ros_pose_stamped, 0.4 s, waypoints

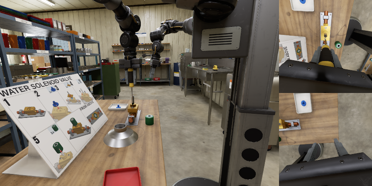R 405 -298 203, 23 9 -97, 37 -93 0, 55. L 428 41 213, -1 1 -100, -100 -5 1, 29. Camera 137 759 336, 32 -92 -23, -95 -32 -3
right_pose: {position: {x: 0.4048, y: -0.2979, z: 0.2033}, orientation: {x: -0.974, y: -0.189, z: -0.121, w: 0.021}}
right_gripper: {position: 0.0554}
left_pose: {position: {x: 0.4276, y: 0.0406, z: 0.2133}, orientation: {x: -0.723, y: 0.691, z: 0.008, w: 0.002}}
left_gripper: {position: 0.0289}

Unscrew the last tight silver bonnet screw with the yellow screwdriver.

right_pose: {position: {x: 0.4054, y: -0.2976, z: 0.2035}, orientation: {x: -0.974, y: -0.189, z: -0.121, w: 0.021}}
left_pose: {position: {x: 0.4285, y: 0.0410, z: 0.2124}, orientation: {x: -0.333, y: 0.943, z: 0.007, w: 0.005}}
left_gripper: {position: 0.0002}
